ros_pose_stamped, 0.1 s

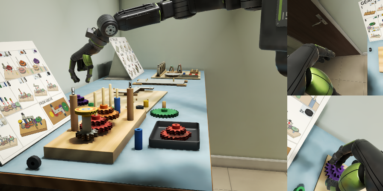R 484 -624 942, 0 0 -100, 77 -64 0, 29, tips 15 24 124, 23 69 125, 6 69 125, -10 40 66, -21 39 59. L 424 -45 1272, 0 0 -100, -100 0 0, 96, tips 15 12 123, 21 -106 124, 4 -106 125, -13 -107 122, -28 -104 102. Base. Camera 665 493 1108, -35 -91 -20, -93 36 0
right_pose: {position: {x: 0.4845, y: -0.6242, z: 0.9422}, orientation: {x: -0.904, y: -0.427, z: -0.002, w: 0.002}}
right_gripper: {position: 0.0293}
right_thumb: {thumb_x: 0.0146, thumb_y: 0.0244, thumb_z: 0.1241}
right_index: {index_x: 0.0233, index_y: 0.0687, index_z: 0.1254}
right_middle: {middle_x: 0.0062, middle_y: 0.0687, middle_z: 0.1250}
right_ring: {ring_x: -0.0098, ring_y: 0.0401, ring_z: 0.0663}
right_little: {little_x: -0.0214, little_y: 0.0394, little_z: 0.0593}
left_pose: {position: {x: 0.4243, y: -0.0454, z: 1.2724}, orientation: {x: -0.707, y: 0.707, z: 0.001, w: 0.000}}
left_gripper: {position: 0.0960}
left_thumb: {thumb_x: 0.0150, thumb_y: 0.0120, thumb_z: 0.1231}
left_index: {index_x: 0.0211, index_y: -0.1056, index_z: 0.1242}
left_middle: {middle_x: 0.0040, middle_y: -0.1062, middle_z: 0.1253}
left_ring: {ring_x: -0.0126, ring_y: -0.1069, ring_z: 0.1215}
left_little: {little_x: -0.0281, little_y: -0.1044, little_z: 0.1022}
base: {forward: 0.0000, left: 0.0000, turn_left: 0.000}

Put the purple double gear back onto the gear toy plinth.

right_pose: {position: {x: 0.4870, y: -0.6721, z: 0.9234}, orientation: {x: -0.917, y: -0.399, z: -0.001, w: 0.002}}
right_gripper: {position: 0.0300}
right_thumb: {thumb_x: 0.0148, thumb_y: 0.0244, thumb_z: 0.1242}
right_index: {index_x: 0.0234, index_y: 0.0686, index_z: 0.1254}
right_middle: {middle_x: 0.0061, middle_y: 0.0688, middle_z: 0.1250}
right_ring: {ring_x: -0.0098, ring_y: 0.0400, ring_z: 0.0665}
right_little: {little_x: -0.0212, little_y: 0.0394, little_z: 0.0594}
left_pose: {position: {x: 0.4243, y: -0.0452, z: 1.2726}, orientation: {x: -0.707, y: 0.707, z: 0.001, w: 0.000}}
